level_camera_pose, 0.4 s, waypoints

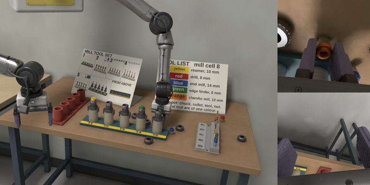R -332 496 893, 1 100 0, -96 0 -27, 94. L 154 699 1343, 0 100 0, 97 0 -24, 24. Base. Camera 736, 2 38 93, 100 -6 0
R417624473501600500404500473094 L539675586500600500597500476024 B500500500

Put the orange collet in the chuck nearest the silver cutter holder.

L539672586500600500597500476015
